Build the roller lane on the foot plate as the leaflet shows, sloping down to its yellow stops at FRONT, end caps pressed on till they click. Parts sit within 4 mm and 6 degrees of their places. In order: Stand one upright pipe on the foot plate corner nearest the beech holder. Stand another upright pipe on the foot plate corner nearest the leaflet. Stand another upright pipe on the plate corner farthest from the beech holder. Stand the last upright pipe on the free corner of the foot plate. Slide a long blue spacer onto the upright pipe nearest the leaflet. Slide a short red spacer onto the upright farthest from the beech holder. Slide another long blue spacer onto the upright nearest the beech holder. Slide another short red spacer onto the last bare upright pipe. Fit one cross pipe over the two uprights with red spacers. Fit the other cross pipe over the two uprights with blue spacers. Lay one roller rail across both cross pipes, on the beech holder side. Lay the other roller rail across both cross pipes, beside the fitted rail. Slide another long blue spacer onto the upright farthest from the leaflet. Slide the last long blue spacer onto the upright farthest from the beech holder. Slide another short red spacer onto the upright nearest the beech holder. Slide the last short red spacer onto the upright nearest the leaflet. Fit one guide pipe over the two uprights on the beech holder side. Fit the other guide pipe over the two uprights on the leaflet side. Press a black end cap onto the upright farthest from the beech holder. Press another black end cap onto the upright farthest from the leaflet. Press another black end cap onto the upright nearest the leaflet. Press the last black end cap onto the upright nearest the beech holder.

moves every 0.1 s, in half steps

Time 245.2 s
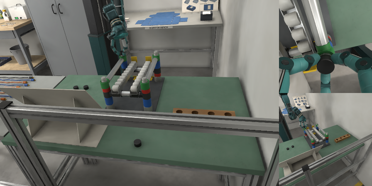C533 R462617544500600498448502585023t500480651i517510651m483510650e457600613

R500512500
R500502500
R500500500
hold
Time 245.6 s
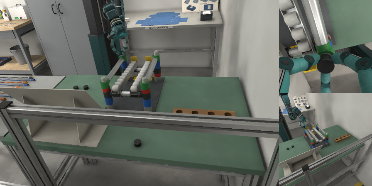C533 R462617544500600499448501585023t500480651i517510651m483510651e457600612

hold
Rt500519490i475485484m525486484
R500500500t500507497i491495496m509495496
Rt500499500i500500501m500500501
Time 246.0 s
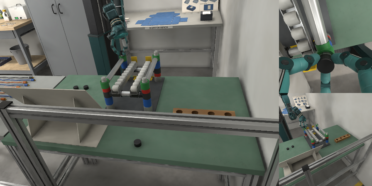C533 R462617544500600499448501585024t500480651i518510651m482510651e457600612

R499496497t500499500i501500500m499500500
R500484500t500499500i501501500m499501500
R500470500t500499499i501501499m499501499
R498456499t500495500i505503500m496502500
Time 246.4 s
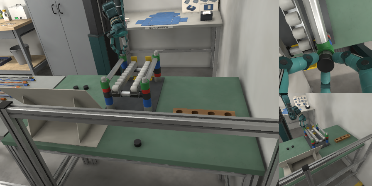C533 R462614544500600499448501585029t500477651i520512652m480512652e457599610

R491450499500504500500t500496500i503502500m498501500
R463464494503516499500t500494501i506503500m495503500
R433484488503528499500t500496501m496502501
R402508483500540500500t500496501i503502501m496502501
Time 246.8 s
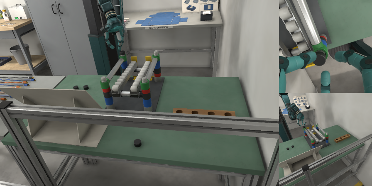C533 R455607543500600500457500590040t500472652i525514652m476514652e454597604

R383522480500548500500i502501501
R375530477500550500500
R375534474500548500500
R381550476501546503500
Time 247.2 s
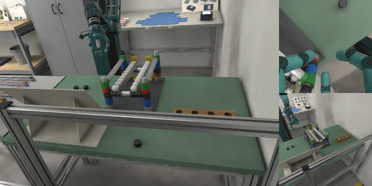C533 R433611538501600500487500599044t500469652i527515653m474515652e446596603

R390568480501542503500
R402586483499538502500
R413596486499534502500
R426600490499528502500
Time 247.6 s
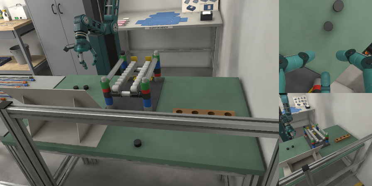C533 R408629534502600501520499598044t500469652i527515653m474515653e441595604

R439596494498522503500
R459580496498516503500
R478560497498510503500
R492532497
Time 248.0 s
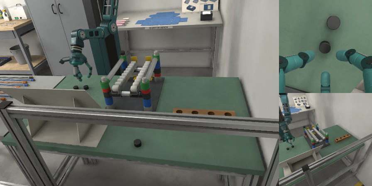C533 R399645533501600501531499595044t500469652i527515653m474515653e439595605

hold
R502502501
hold
R500500500
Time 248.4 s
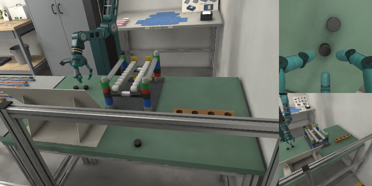C533 R398647533500600500532500595044t500469652i527515653m474515653e439595605

hold
R501516498
R501544496
R501560498
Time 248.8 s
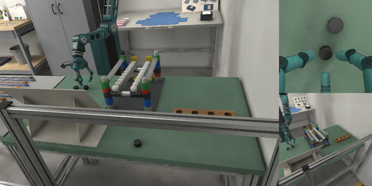C533 R398653532500600500532500595044t500469652i527515653m474515653e439595605

R501560498
R500548500t500505500i495497500m504497500
R500528500500500500500
R500510500t500505500m505497500
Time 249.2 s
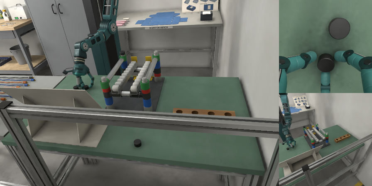C533 R398662532500600500532499595036t500474652i523513653m477513653e439595604

R500502500t500505500i495497500m505497500
Rt500505500i495497500m505497500
Rt500505500i495497500m505497500
Rt500505500i495497500m505497500
Rt500505498i492495496m508496496
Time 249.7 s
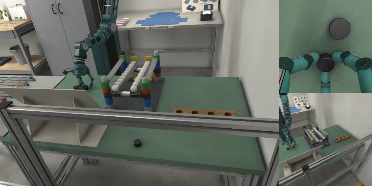C533 R398662532500600500532500595027t500478653i519511653m481511653e439595604

Rt500515492i479488487m521488487
Rt500525485i468482476m532482476
Rt500527484i466481474m533481474
Rm533481475
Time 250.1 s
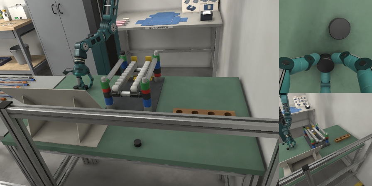C533 R398662532500600500532500595023t500480651i517510652m483510652e439595604

Ri467481475
hold
hold
R500476500
R504450501
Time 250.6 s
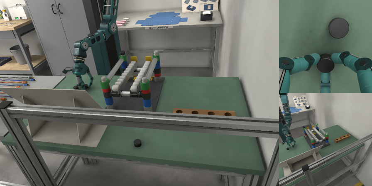C533 R398659532500600500532500595023t500480651i517510652m483510652e439595604

R521430498499494502500
R541420497500488500500
R561412493500480500500
R575408494501476498500
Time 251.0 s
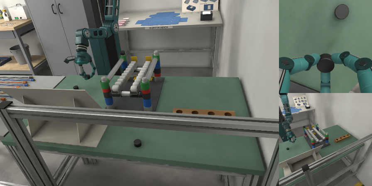C533 R406644532500600499524501597023t500480651i517510652m483510652e442596606

R585408493503472499500
R589412494503472499500
R592418493501470498500
R597422494501468498500
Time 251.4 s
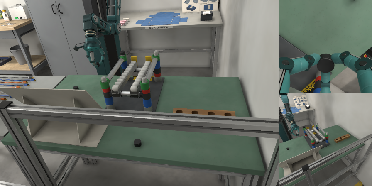C533 R427623530499600500501500600023t500480651i517510652m483510652e447596604

R604428494501464498500
R608434495501464498500
R614446496501462498500
R619456497501462498500
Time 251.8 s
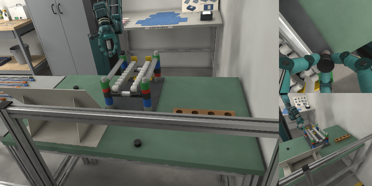C533 R447611530499600499478500598023t500480651i517510652m483510652e452594599

R622470499501460498500
R624480501501458498500
R623490502501458498500
R624498503501460498500
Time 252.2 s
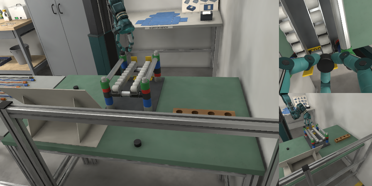C533 R476607530499600500447500585023t500480651i517510652m483510652e461593595

R625504506501460498500
R622508507500462500500
R615510506498464499500
R603512506499468497500
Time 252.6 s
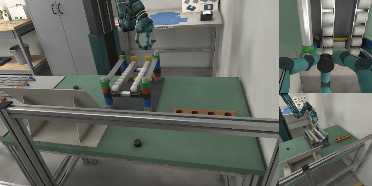C533 R498608532499600500428499569023t500480651i517510652m483510652e471591594

R579516506499476497500
R551518504499484497500
R526512501499492497500
hold
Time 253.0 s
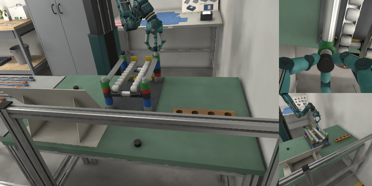C533 R511611532500600500419500559023t500480651i517510652m483510652e476590594

hold
hold
R496506499
R496514499
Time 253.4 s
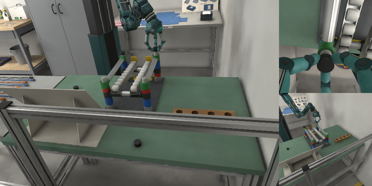C533 R511612532500600500419500559023t500480651i517510652m483510652e475590594

R497516501
R500516500
R500518500
R500522500
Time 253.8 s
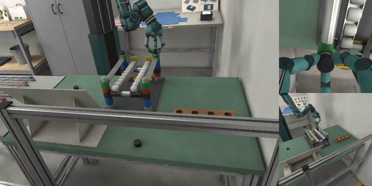C533 R510616532500600500419500559023t500480651i517510652m483510652e475591595

R500524500
R500524500
R499524502
R499520502503500502500
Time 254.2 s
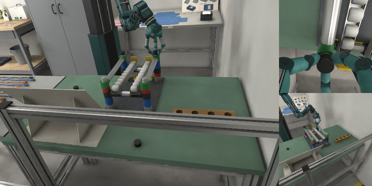C533 R511617532501600499419502559023t500480651i517510652m483510651e474592596

R500510500
R500500500
R500498500
hold
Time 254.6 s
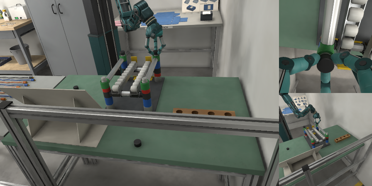C533 R511617532500600500419500559023t500480651i517510652m483510651e474592596

hold
hold
hold
R499498497t500514494i482489490m518490490
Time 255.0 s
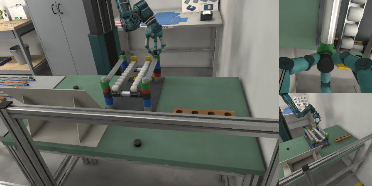C533 R511617532500600500419500559023t500480651i517510652m483510651e474592596

Rt500499500i499500500m501500500
R500496500i501500500m499500500
R499494502t500499500i501501500m499500500
R500484500t500499499i501501499m499501499
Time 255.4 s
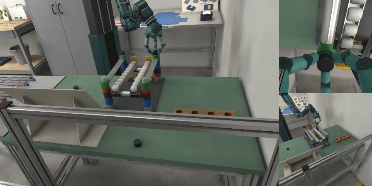C533 R510616532500600500419500559028t500478652i519511653m480511652e475591596

R500468500t500498499i501501499m499501499
R498456499t500493500i506504500m494503500
R490454498500502500500t500495500i504502500m496502500
R459466493500508500500t500494501i506503501m494503501
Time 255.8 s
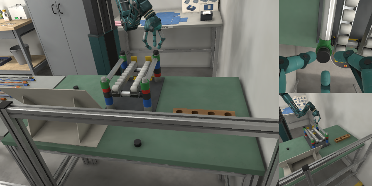C533 R510608532500600500420500560037t500472652i523513652m477513652e476589592

R425478489500514500500i503502500
R394492485502522501500
R376502482502528501500
R370510483500532500500
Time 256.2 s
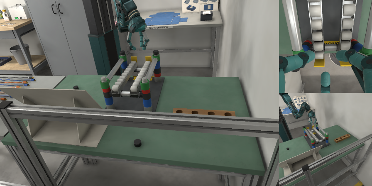C533 R486606528500600500432500573044t500470652i526515652m474515653e467590591

R371514486500536500500
R372516492499542502500
R371518496501546503500
R371520500501550503500
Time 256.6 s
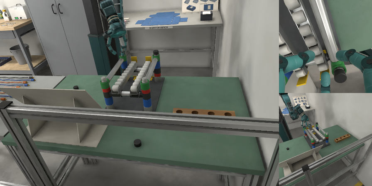C533 R458609527500600500458500591044t500470652i526515652m474515653e456592594

R372524506500554500500
R374530513499554502500
R375538518501552503500
R380546519501548503500
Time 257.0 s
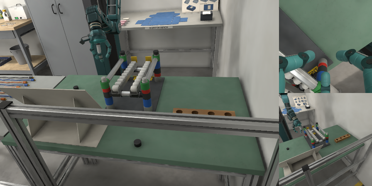C533 R435615529501600500491500600044t500469652i526515652m474515653e448594599

R381552517499542502500
R384558517499536502500
R388564515499530502500
R390568511501524503500
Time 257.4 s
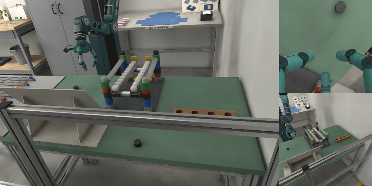C533 R410627532501600500519500598044t500469652i526515652m474515653e441595603

R391570510501520503500
R398568507499514502500
R409564505499510502500
R430552503499506502500
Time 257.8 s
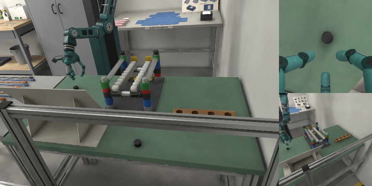C533 R386643534501600501531499595044t500469652i526515652m474515653e433592602

R451538500498504503500
R476520500
R493506500
hold
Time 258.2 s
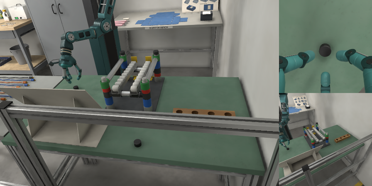C533 R381647534500600500532500595044t500469652i526515652m474515653e430591601

hold
hold
R501530498
R501558498
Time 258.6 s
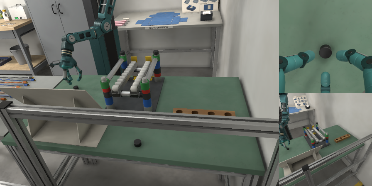C533 R382651534500600500532500595044t500469652i526515652m474515653e430591601

R501568498501500498500
R501556498t500502500i498499500m503498500
R500538500t500504500i496498500m505497500
R500518500t500504500
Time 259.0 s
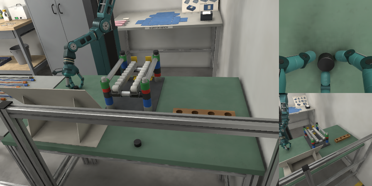C533 R382661534501600501532499595040t500471652i525514652m476514653e429589600

R500506500t500504500i496498500m505497500
Rt500504500i496498500m505497500
Rt500504500i496498500m505497500
Rt500504500i496498500m505497500
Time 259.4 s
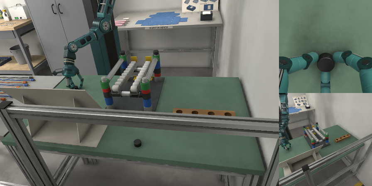C533 R382662534500600500532500595029t500477652i520512652m482511653e428589600

Rt500504500i496498500m505497500
Rt500500501i499499500m502499499
Rt500510496i486492493m515492492
Rt500520489i474485483m527485481
Rt500528483i466480474m534480473
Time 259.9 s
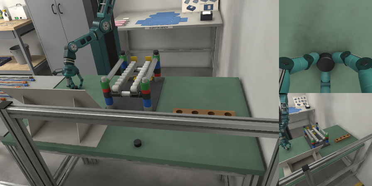C533 R382662534500600500532500595025t500478652i519511652m483510652e429589600

Ri467481475m533481474
Rt500526485i468481476m533481475
hold
R500494500t500525486
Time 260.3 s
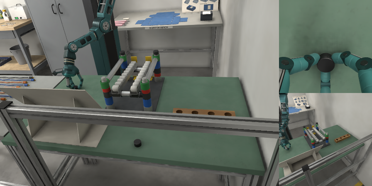C533 R382662534500600500532500595023t500480651i518511651m484509652e429589600

R500472500
R507448500499498502500
R533432498499490502500
R566428497500482500500
